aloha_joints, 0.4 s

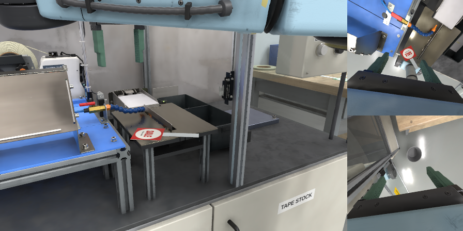R joints 2 94 16 95 96 -108 6, 331 -559 354, 0 0 -100, 0 -100 0, 110. L joints 94 56 -76 94 93 -107 52, 464 337 333, 0 0 -100, 24 -97 0, 84. Torso joints 277. Camera -112 495 402, 85 -42 -33, -45 -89 -1
[1.637, 0.979, -1.330, 1.638, 1.625, -1.865, 0.911, 0.76, 0.038, 1.644, 0.286, 1.652, 1.674, -1.887, 0.107, 1.00, 0.277]

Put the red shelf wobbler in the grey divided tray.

[1.554, 1.008, -1.343, 1.796, 1.610, -1.781, 1.288, 0.60, 0.038, 1.645, 0.286, 1.652, 1.675, -1.887, 0.107, 1.00, 0.277]
